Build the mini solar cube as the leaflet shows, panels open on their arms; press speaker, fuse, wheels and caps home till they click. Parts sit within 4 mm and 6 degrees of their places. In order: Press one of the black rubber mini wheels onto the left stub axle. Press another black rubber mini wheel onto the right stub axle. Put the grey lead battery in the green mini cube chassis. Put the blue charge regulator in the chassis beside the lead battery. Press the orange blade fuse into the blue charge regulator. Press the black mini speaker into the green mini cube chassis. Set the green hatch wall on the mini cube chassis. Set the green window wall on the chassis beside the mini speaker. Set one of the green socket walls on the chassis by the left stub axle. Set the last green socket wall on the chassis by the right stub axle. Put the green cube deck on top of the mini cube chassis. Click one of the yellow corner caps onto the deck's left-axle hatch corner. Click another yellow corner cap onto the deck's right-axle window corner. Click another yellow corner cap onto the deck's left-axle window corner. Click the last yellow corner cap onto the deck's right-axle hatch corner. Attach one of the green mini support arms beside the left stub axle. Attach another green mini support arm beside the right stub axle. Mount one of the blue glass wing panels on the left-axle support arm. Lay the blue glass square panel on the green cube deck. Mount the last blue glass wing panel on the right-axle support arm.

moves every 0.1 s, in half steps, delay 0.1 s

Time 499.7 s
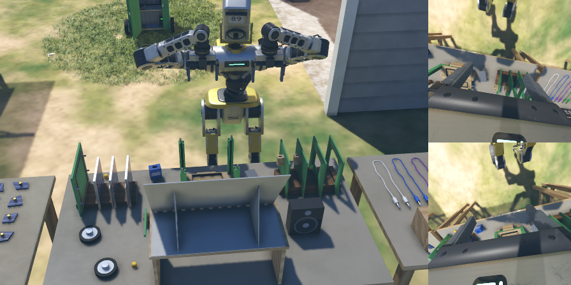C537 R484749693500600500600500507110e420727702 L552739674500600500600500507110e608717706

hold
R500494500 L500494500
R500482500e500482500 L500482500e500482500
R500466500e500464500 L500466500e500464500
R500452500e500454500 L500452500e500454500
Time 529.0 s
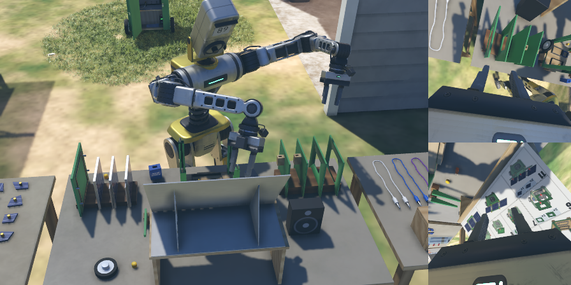C537 R519748536482584450586489450051e460701585 L615752650486591460403479487045e604724738

R501500497
hold
hold
B500500496
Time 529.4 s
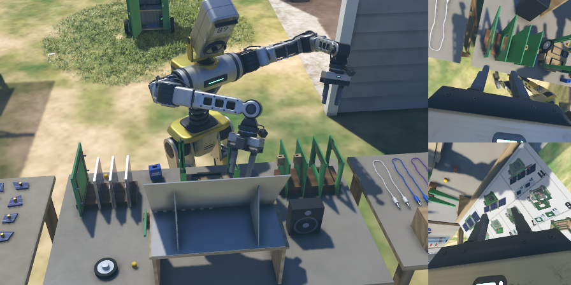C537 R519748535482585450586488451051e460701585 L615752650486591460403479487045e604724738

B500500486
B500500472
R496502498500502500500 L498500497 B500500458
B500500446
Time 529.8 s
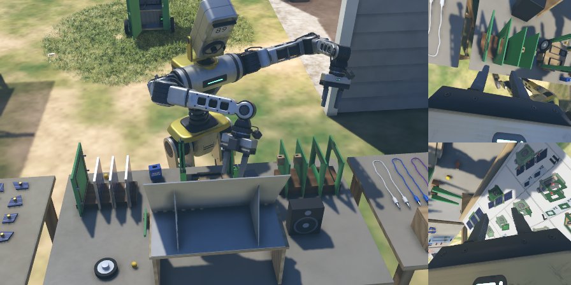C537 R510748533479584451583488445051e455701586 L613752642483591461403479492045e606724733

R497500499 B500500436
L499500498 B500500430
R497500499 B500500428
B499500428
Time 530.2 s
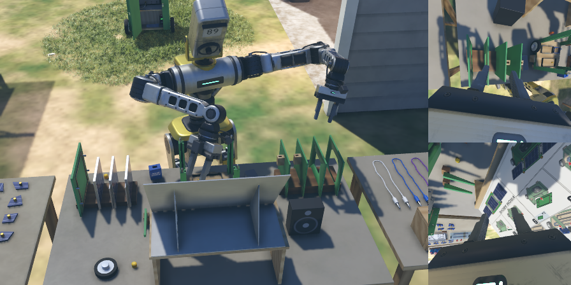C537 R478748531470584456570488430051e436701593 L600752617476591465403479512045e611724709

B499500432
R501498502 B500500439
B500500449
B500500462
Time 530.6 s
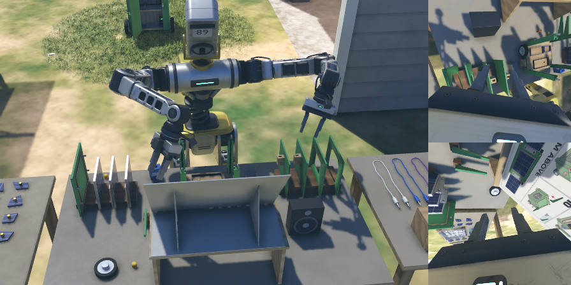C537 R446748535462585463555488417051e417701605 L583752596470591471407479531045e612724682

R503500501 L501500502 B500500476
L502500503 B500500490
R504500499 L504500502
hold
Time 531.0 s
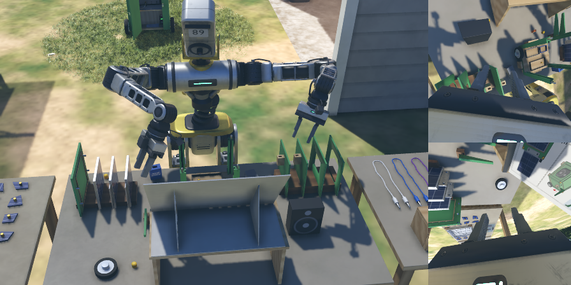C537 R436748537460585465550488414051e410701610 L577752590468591473409479536045e611724672

hold
hold
R492516488498494501500
R481532476497486502500
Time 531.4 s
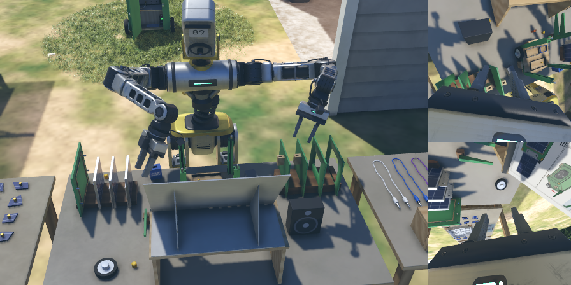C537 R437748537460584465550488414051e411701610 L578752590468591472409479536045e611724672

R469548465495480503500
R463558460493474505500
R455568458493470507500
R448576456490466510500
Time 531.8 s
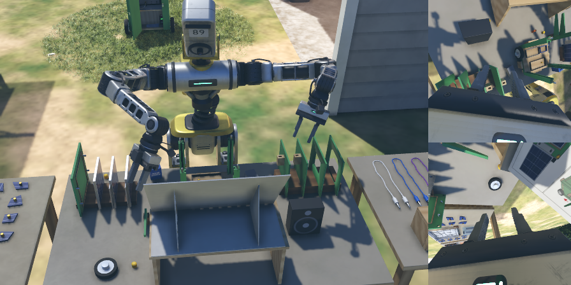C537 R430759529464582455564487424051e405706609 L578752590468591472409479536045e611724672

R444584456488462511500
R441588460488462511500
R445588462486464512500e452558508
R447588461487466513500e461562507
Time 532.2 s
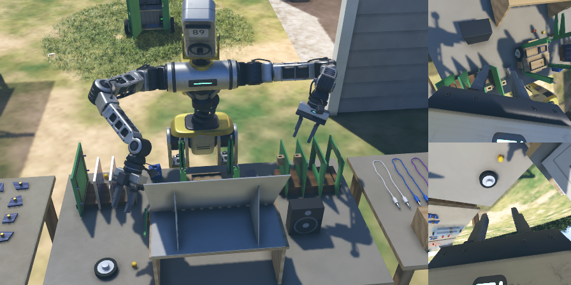C537 R418778520472574440583488446051e395716610 L578752590468591472409479536045e611724672

R452590458486466515500e474568501
R455590456486468515500e486570497
R462590458486472515500e498572494
R467586459487476513500
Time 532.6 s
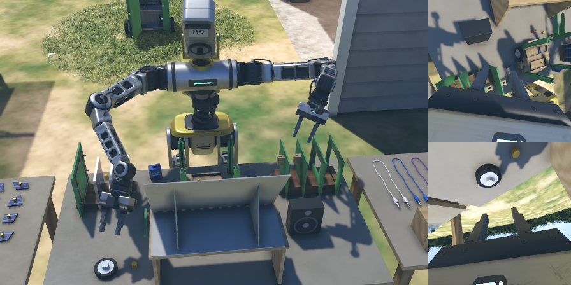C537 R408797511480565427595493468051e389730610 L577752590468591472409479536045e611724672

R477578463491480511500
R485564467491486508500
R490544475492490506500
R496528483
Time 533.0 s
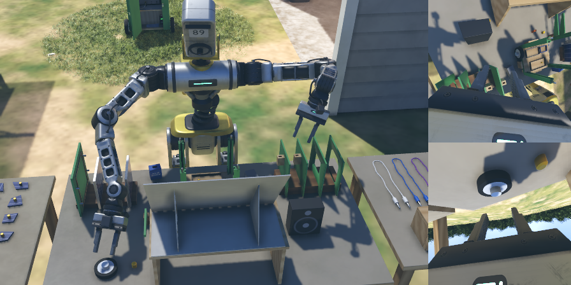C537 R403813504486559420598499482051e393743608 L578752590468591472409479536045e611724672

R498514489498498501500
R499506496
R501502497
hold
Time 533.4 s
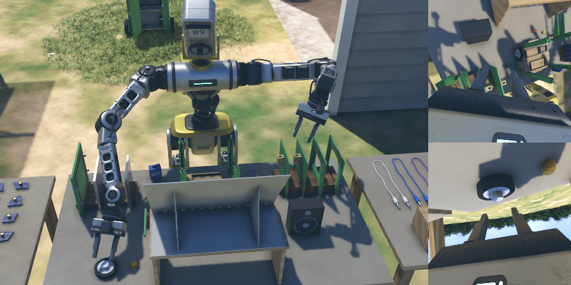C537 R402816502487558419599500484051e396748607 L578752590468591472409479536045e611724672

hold
hold
R502522499498500501500
R503540498
R503542498
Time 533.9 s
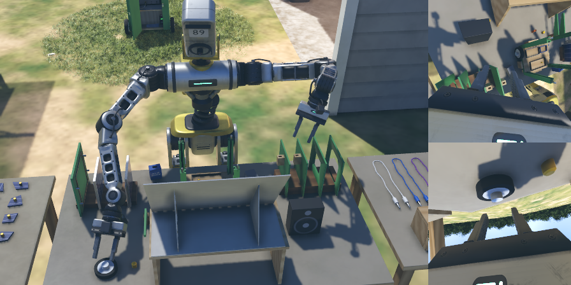C537 R403818502487557419599500484051e398749607 L578752590468591472409479536045e611724672

R502528496
R500516500
hold
hold
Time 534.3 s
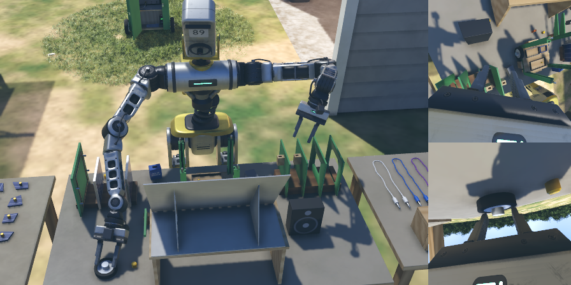C537 R403825501487557419599500484051e402755607 L578752590468591472409479536045e611724672

hold
R500500500500500500463
hold
hold
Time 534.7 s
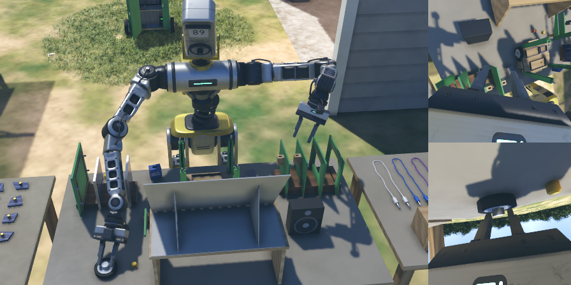C537 R403824501486557419599500484025e402755607 L578752590468591472409479536045e611724672

hold
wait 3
R501480502
R503458505501500497500
R511440519503502491500
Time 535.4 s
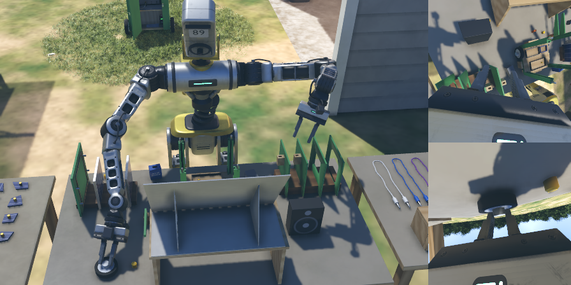C537 R403822502487557419599500484025e400754607 L578752590468591472409479536045e611724672

R522436543506502484500
R535440566510504476500
R545450583513506469500
R548456588515510465500e441454541
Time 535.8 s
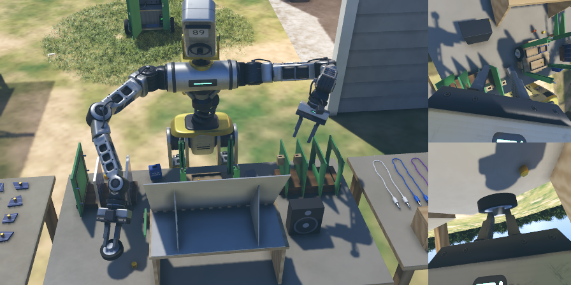C537 R409809512493563423597487481025e387741611 L578752590468591472409479536045e611724672

R548462588518510463500e452460540 Le500496500
R548468588520512462500
R545474588523514463500
R544476586526516460500
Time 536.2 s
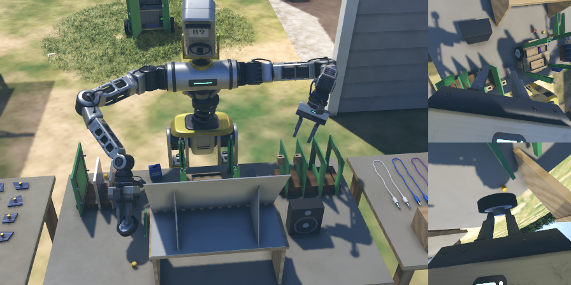C537 R419801532505573432589465470025e376733620 L578752590468591473409479536045e611724672

R543480584528516459500
R540488584529518461500
R538492581532518461500
R539494578536520464500
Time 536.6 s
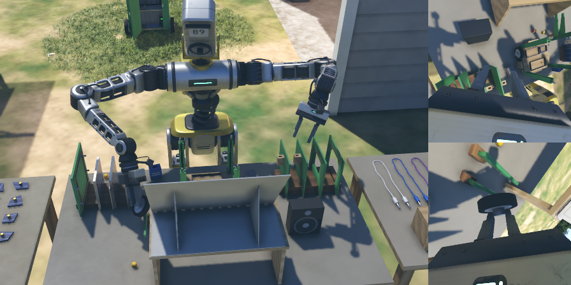C537 R428797550520582446571450450025e369731628 L578752590468591472409479536045e611724672

R539494578537520465500e486492522
R536498574538522467500
R534506571539524469500
R531518563543524471500
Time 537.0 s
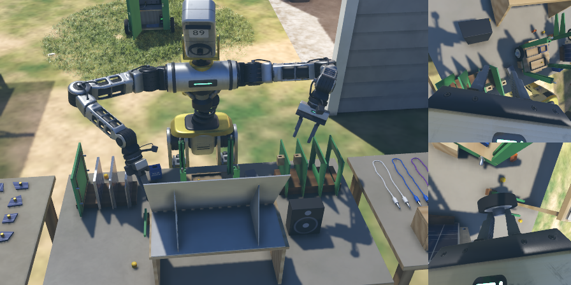C537 R436796566535587465548451427025e366731633 L578752590468591472409479536045e611725672

R529530553544522472500
R529544536545522474500
R526558521545522477500
R523566506541520482500
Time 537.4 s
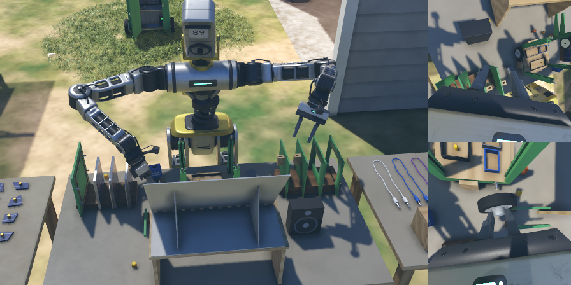C537 R442804576548587487526472408025e366734632 L578752590468591472409479536045e611724672

R523570494536518485500
R524564489529514490500
R525554490524510493500
R525532495514508495500
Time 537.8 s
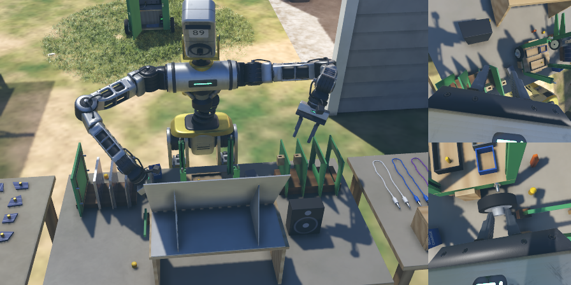C537 R446817576555583502514493401025e373741624 L578752590468591472409479536045e611724672

R525514498506504498500
R516504499
R507502500
R503502501500500500500
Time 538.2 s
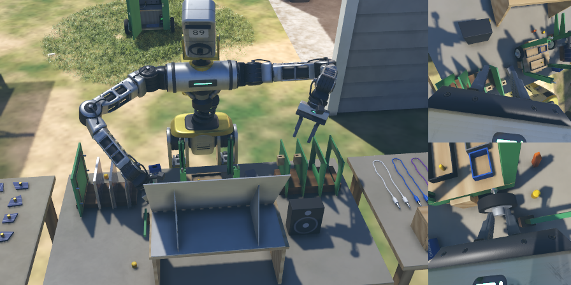C537 R452822575557582506510500401025e377744620 L578752590468591472409479536045e611724672

hold
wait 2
R501500502
R504502502500498500500
R506500501
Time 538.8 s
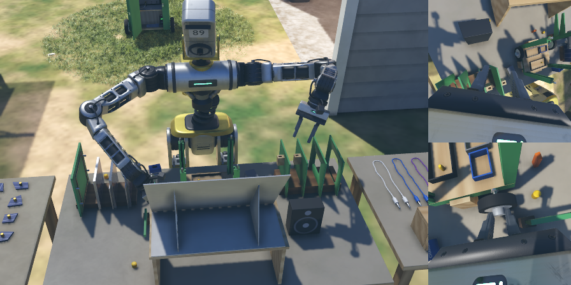C537 R452822575557582506510500401025e377745620 L578752590468591472409479536045e611724672

R508500502e507492493
R511500502e507492493
R514500503
R514500503
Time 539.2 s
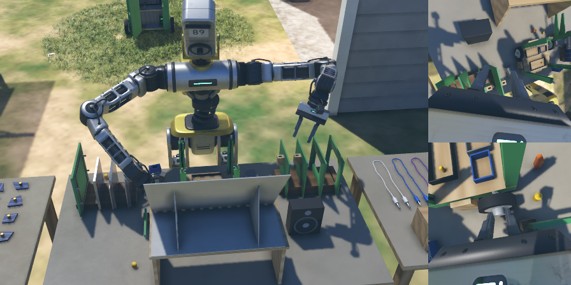C537 R454822575557582506511500401025e378744618 L578752590468591472409479536045e611724672

R515500504
hold
hold
R501502502
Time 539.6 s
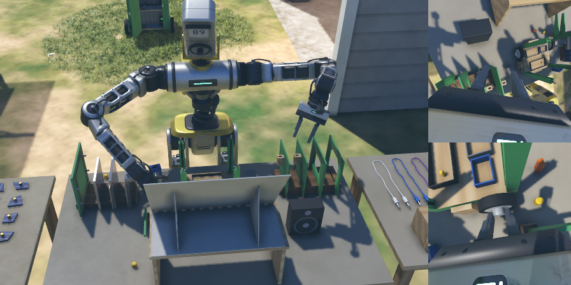C537 R456822576557582506511500401025e379744618 L578752590468591472409479536045e611724672

R501502502501498502500
hold
hold
R508502502500500500500
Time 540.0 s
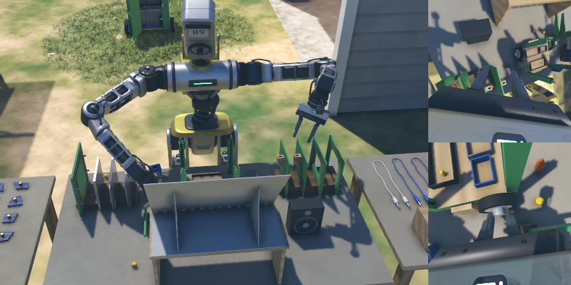C537 R456822575556582507511500401025e380744617 L578752590468591472409479536045e611724672

R517502503
R517502503
R515502504
hold
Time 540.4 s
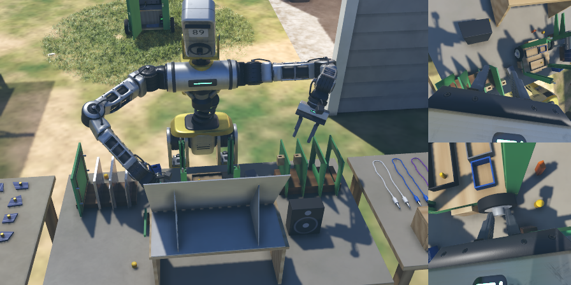C537 R458822576556583506511500401025e380743617 L577752590468591472409479536045e611724672

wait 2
R505502504 L503500501
R495502503
R494502502
hold
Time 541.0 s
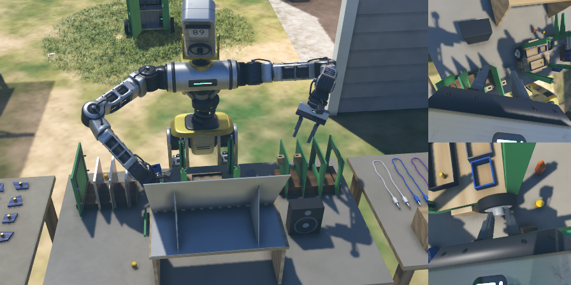C537 R458822576556583506511500401025e380744617 L578752590468591472409479536045e611724672

hold
hold
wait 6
R496502501501500502515
R496502501501500502513
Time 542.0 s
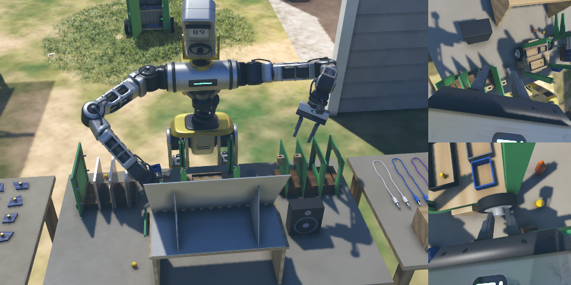C537 R457822576557582506511500401025e380744617 L578752590468591472409479536045e611724672

R496502501
hold
R494492499 L493506507502498499528
R482474498 L477514520504494499500
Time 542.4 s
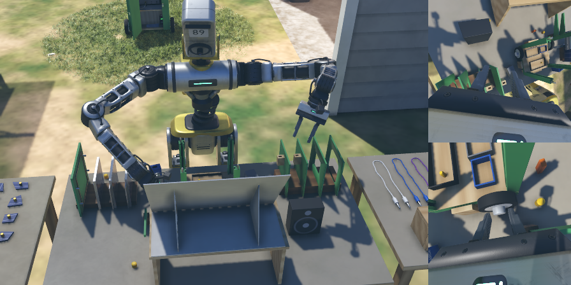C537 R457822576556583507511500401038e380744617 L578752590468591472409479536045e611724672

R470456499502502499500 L461524531508488497500
R460442498506508498500 L444536536514482495500
R456436499514518500500 L431548537520476494500
R457432498523528501500 L422560539520472491500
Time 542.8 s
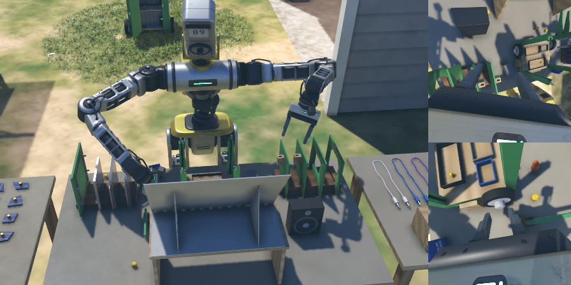C537 R451814576557582507508502400038e375740621 L570757596472593476406479527073e611725674

R460432498527536501500 L419570538522468490500
R458432499530540501500 L424578537522466490500
R458432499532540500500e481470525 L430586536519468489500e481484443
R458432499532538500500 L439596532517468489500
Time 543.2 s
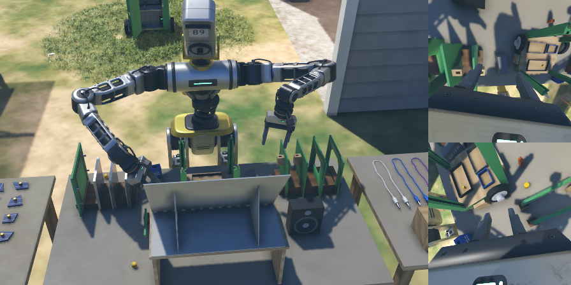C537 R442799575558581507483521404038e369734628 L553772604484598486401484501073e609723666

R458432499533538502500 L450604527515470490500
R458432499533538502500 L460610523513474491500
R460430498531538503500 L469604519510478490500
R458426499531538503500 L480590514507482493500e471522447
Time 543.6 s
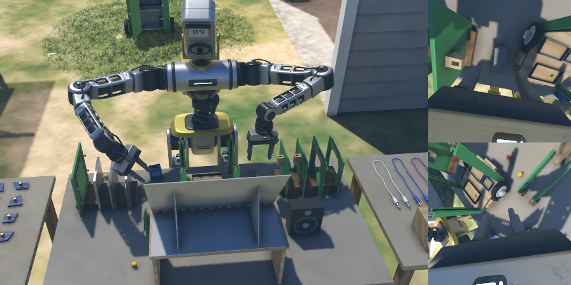C537 R432784575560580509456542420038e366729633 L541795610494600495403493478073e603724651

R456424499531538503500 L487570509505486494500
R456424499533538502500 L492552506504490495500
R454428497532536500500 L494532502
R459436497530534501500 L497514499500498500500
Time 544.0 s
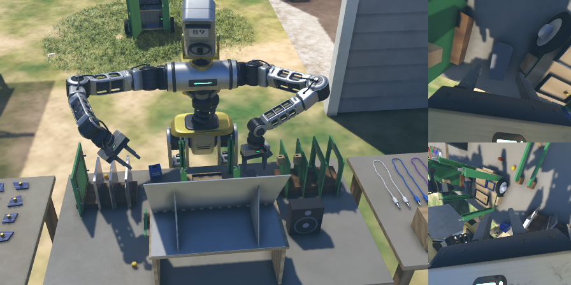C537 R423767575561578511436557448038e364725637 L538811612500600500405500468073e598729641

R463444499527530504500
R466454499521524503500
R470468499516518501500e503484501
R479480497513512501500
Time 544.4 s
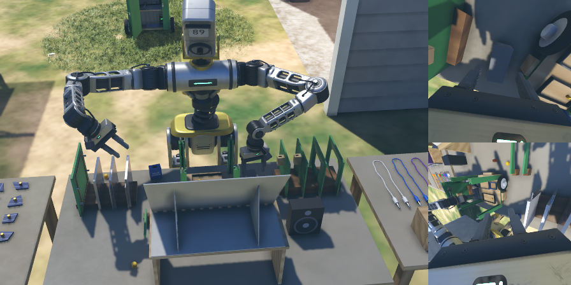C537 R415756574563577512427563474038e364723638 L537813612500600500406500467073e598729640

R489488498508508502500
R494496499
hold
R499500498500500500500
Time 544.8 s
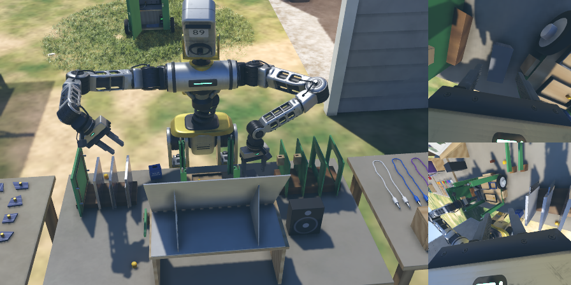C537 R411752574563577512425564485038e364721638 L537813612500600500406500467073e598730640

hold
hold
hold
L504522502
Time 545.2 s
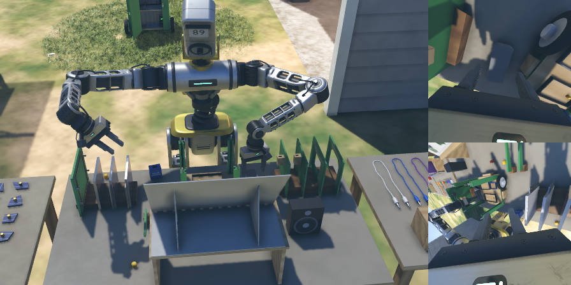C537 R411752574563577512425564485038e364721637 L537813612500600500406500467073e598730640

L507544503500502500500
L506552501
L500550500e491520487
L500542500e492516488
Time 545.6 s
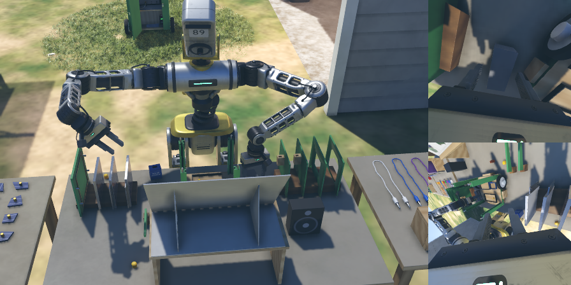C537 R411752574563577512425564485038e364721637 L538820612500600500405500468073e597733639

L500530500e494512492
L501516502
hold
hold
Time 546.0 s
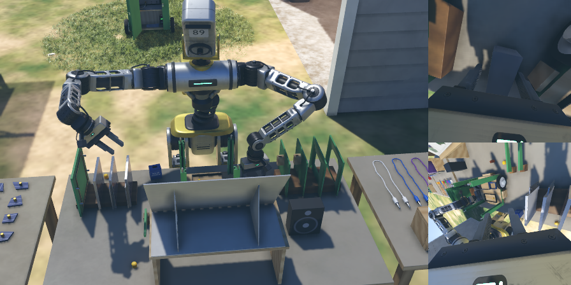C537 R411752574563577512425564485038e364721637 L538827613500600500405500468073e596736637

L500500500500500500460
L500500500500500500460
L500500500500500500466
hold
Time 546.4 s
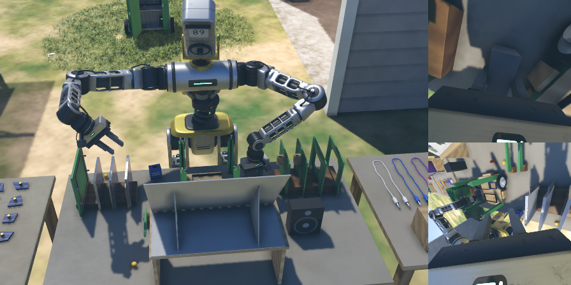C537 R411752574563577512425564485038e364721637 L538827613500600500405500468045e596736638

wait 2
L499478498
L498454497500504500500
L490432490500514500500
L486420483500526500500
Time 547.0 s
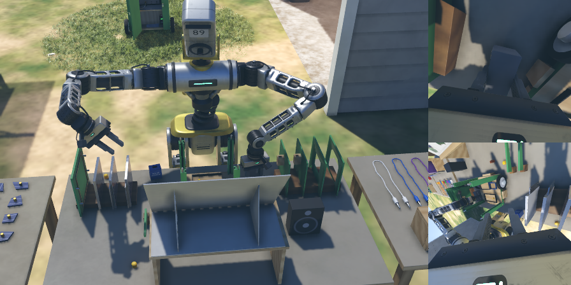C537 R411752574563577512425564485038e365721637 L538823612500600500405500469045e596734638

L478414471500538500500
L474416465500546500500e480454485
L470422463500550500500e474458479
L465430463500554500500e473466478
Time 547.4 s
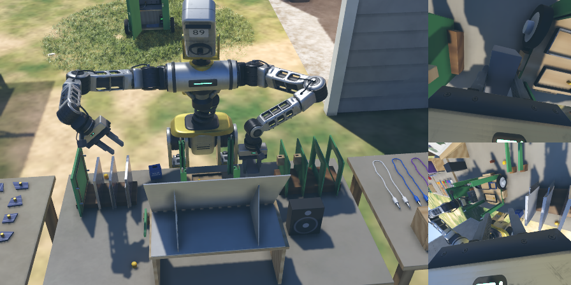C537 R411752574563577512425564485038e364721637 L534806607500600500400500495045e594725637

L461440464498556501500e465474473
L455448463498556501500e464480472
L452454465500556500500e460482469
L451460468500556500500e457486469
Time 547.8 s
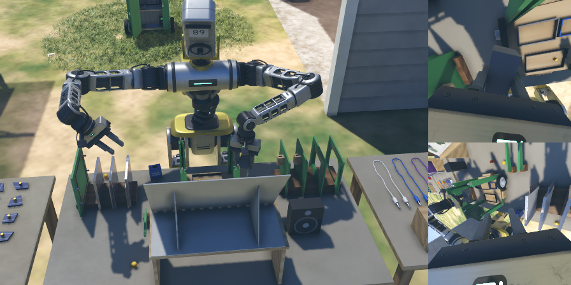C537 R411752574563577512425564485038e364721637 L526793599500600500406500535045e587720631

L451468471498558501500e458492470
L449478472498558501500e455496470
L446486471500558500500e449500467
L445494472500558500500e447504468
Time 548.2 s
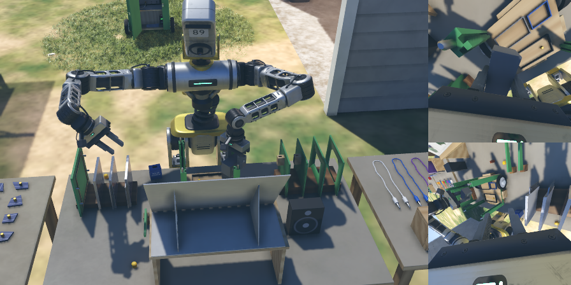C537 R411752574563577512425564485038e364721637 L515786592500600500430500572045e578718625

L448508473500558500500
L454522476498556501500
L465544480498548501500
L477562487500538500500
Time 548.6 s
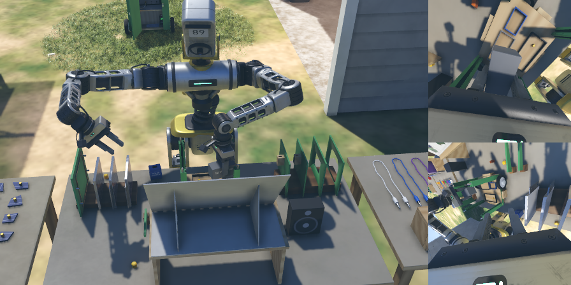C537 R411752574563577512425564485038e364721637 L505787587500600501462500593045e567721618

L487572495500526500500
L494570499498516501500
L498552501498508501500
L500532500
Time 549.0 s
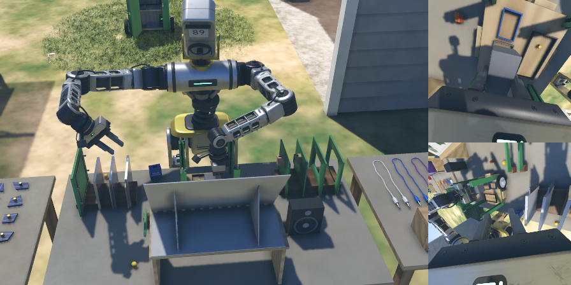C537 R411752574563577512425564485038e364721637 L500804584500600500488500599045e563729615

L499516498
L499506498
hold
hold
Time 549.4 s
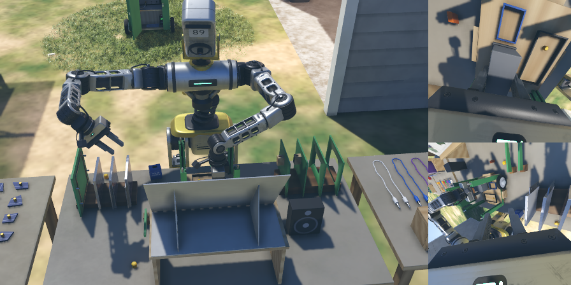C537 R411752574563577512425564485038e364721637 L500809584500600500489500599045e562732614

L498496501
hold
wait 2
L500498500501502502500
L502498499
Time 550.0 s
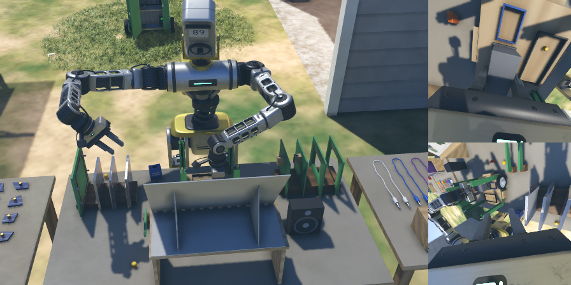C537 R411752574563577512425564485038e364721637 L500809584500600500489500599045e562732614

L502500499
L500504500
L498510501
L500512500
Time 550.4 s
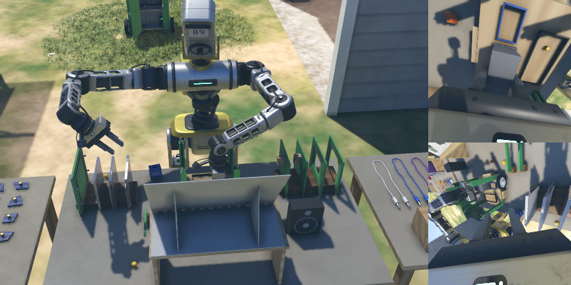C537 R411752574563577512425564485038e364721637 L500810584499600500490500599045e562733614

L500512500
L500514500
L500504500
hold
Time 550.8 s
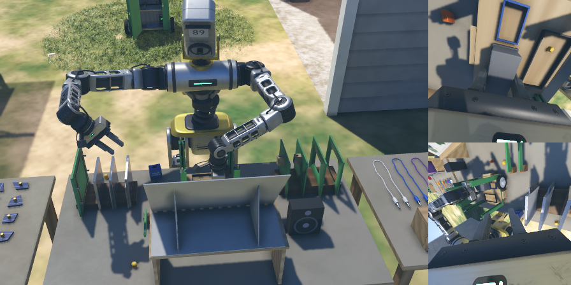C537 R411752574563577512425564485038e364721637 L500813584499600501490499599045e562735614

hold
hold
L500500500500500500515
L500500500500500500512
hold
